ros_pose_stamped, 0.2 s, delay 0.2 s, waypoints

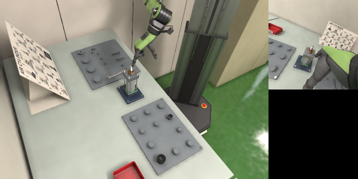R 355 -298 172, 10 15 -98, 58 -81 -7, 72, tips 16 -12 123, 14 107 123, 6 44 74, -10 41 66. Base. Camera 1123 -170 881, -62 -14 -77, -26 97 3
pose: {position: {x: 0.3555, y: -0.2977, z: 0.1722}, orientation: {x: -0.950, y: -0.299, z: -0.070, w: 0.059}}
gripper: {position: 0.0724}
thumb: {thumb_x: 0.0155, thumb_y: -0.0123, thumb_z: 0.1230}
index: {index_x: 0.0145, index_y: 0.1065, index_z: 0.1233}
middle: {middle_x: 0.0065, middle_y: 0.0437, middle_z: 0.0739}
ring: {ring_x: -0.0100, ring_y: 0.0406, ring_z: 0.0660}
base: {forward: 0.0000, left: 0.0000, turn_left: 0.000}

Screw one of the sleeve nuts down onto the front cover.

pose: {position: {x: 0.3599, y: -0.2912, z: 0.1723}, orientation: {x: -0.948, y: -0.302, z: -0.073, w: 0.062}}
gripper: {position: 0.0715}
thumb: {thumb_x: 0.0156, thumb_y: -0.0125, thumb_z: 0.1229}
index: {index_x: 0.0156, index_y: 0.1058, index_z: 0.1239}
middle: {middle_x: 0.0065, middle_y: 0.0437, middle_z: 0.0740}
ring: {ring_x: -0.0100, ring_y: 0.0406, ring_z: 0.0654}
base: {forward: 0.0000, left: 0.0000, turn_left: -0.001}
